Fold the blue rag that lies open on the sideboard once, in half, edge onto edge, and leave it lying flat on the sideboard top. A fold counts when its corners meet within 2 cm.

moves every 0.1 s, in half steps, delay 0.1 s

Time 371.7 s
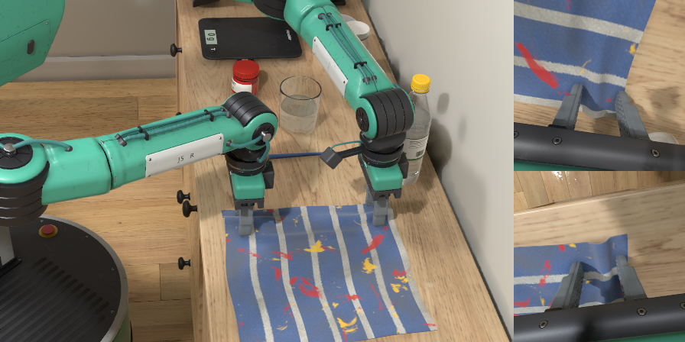C541 R506747503500600500486500599040e426684456 L563747512507600501486500599040e520683596

hold
hold
R496506499498500499495 L498506499500500500495
Re503496503
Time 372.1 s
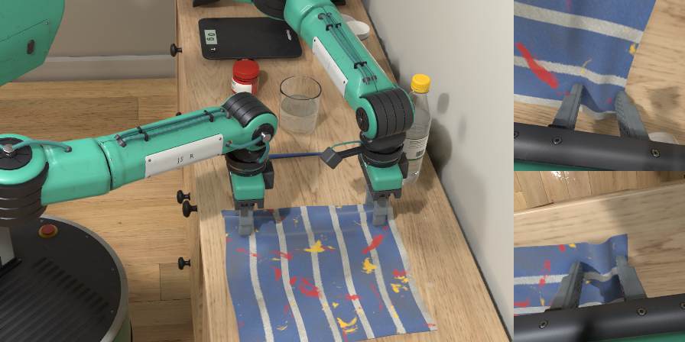C541 R506747503500600500486500599038e426684455 L563747512507600501486500599037e520683596

hold
hold
L497506501
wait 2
R498506499499500502500
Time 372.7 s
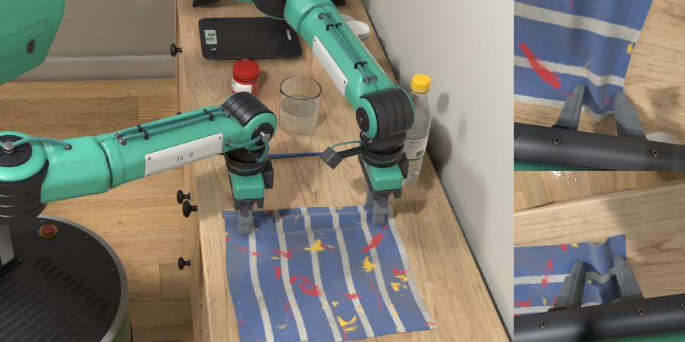C541 R506747503501600500486500599035e426683455 L564747512507600501486500599035e520683595

hold
hold
hold
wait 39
R496506499500500500495 L498506499500500500494
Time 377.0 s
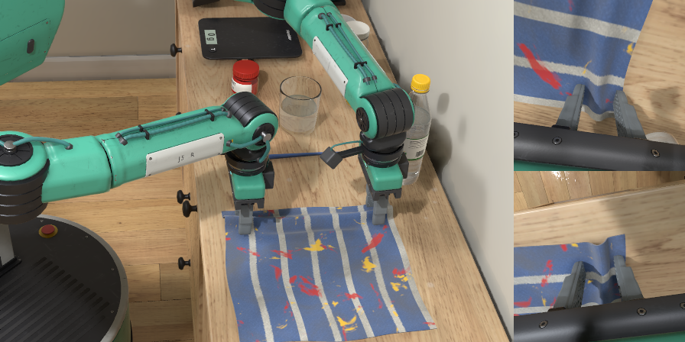C541 R506747503500600500486500599035e426683456 L563747512507600501486500599035e520683595

hold
hold
hold
R499506497498500499495 L497506501500500500495
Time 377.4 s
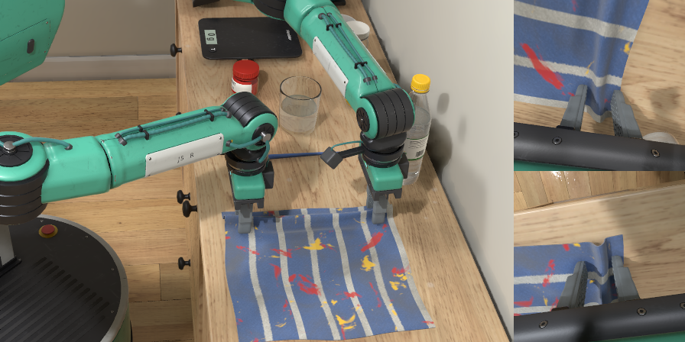C541 R506747503500600500486500599030e426683456 L564747512507600501486500599030e520683595

hold
hold
hold
R497506497500502500495 L497506501500500500495
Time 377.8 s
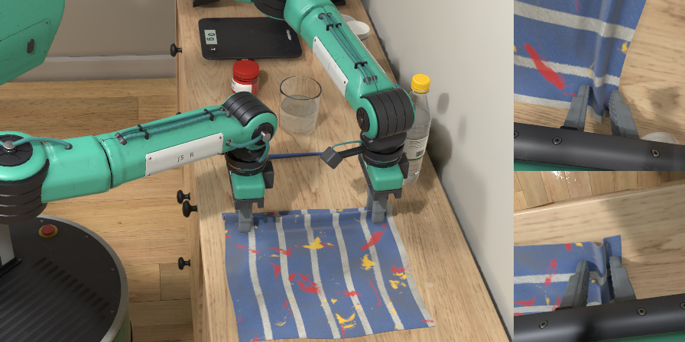C541 R506747503500600500486500599025e426683456 L564747512507600501486500599025e520683595

hold
R499506497500500500497
R498506499497500501490
R498506499497500501497 L498506499500500500495
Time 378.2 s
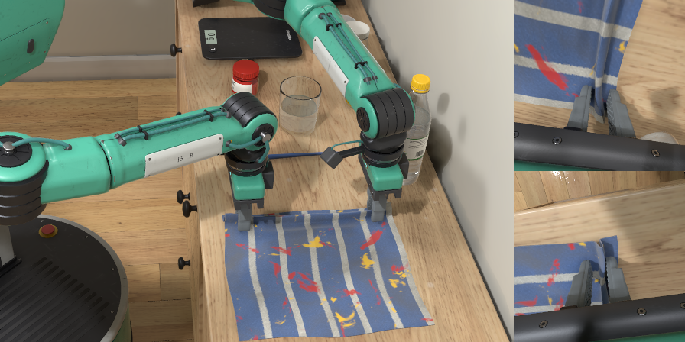C541 R506747503500600500486500599011e426683455 L563747512507600501486500599020e520683595

R496506499500500500500
hold
hold
R498506499500500500495 L497506501501500498495
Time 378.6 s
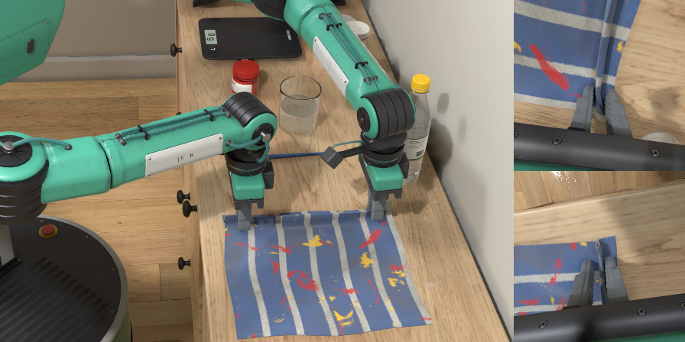C541 R506747503500600500486500599015e426683455 L564747512506600501486500599015e520683595

hold
hold
hold
R496506499497500501497 L497506501500500500497
hold
